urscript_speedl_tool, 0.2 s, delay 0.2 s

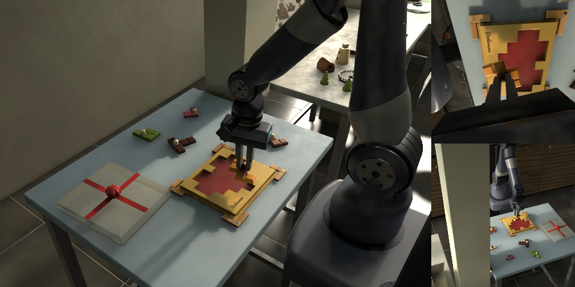R 69 590 702, 0 100 0, -93 0 37, 13. Base. Camera 660, 0 60 80, 100 0 0

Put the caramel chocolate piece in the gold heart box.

speedl(in_tool([-0.018, 0.000, 0.050, 0.01, 0.02, 0.40]), a=5)
rq_move(234)
set_base([0.000, 0.000, 0.00])
